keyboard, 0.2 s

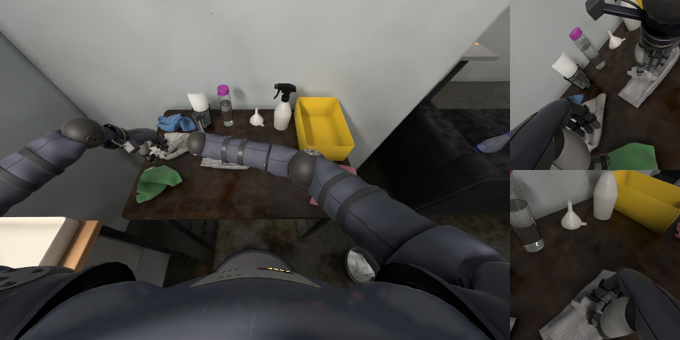R -146 566 446, -37 88 30, 88 24 41, 3, tips 15 42 123, 21 60 125, 4 59 125, -13 55 122, -27 56 109. L -344 483 376, 0 100 -1, -37 -1 -93, 39, tips 15 -20 125, 21 -74 126, 4 -74 126, -13 -75 122, -27 -77 110. Base. Head 0 57. Camera 1300, 0 84 54, 100 0 0

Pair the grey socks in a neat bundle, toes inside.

R> a1 f4 x3
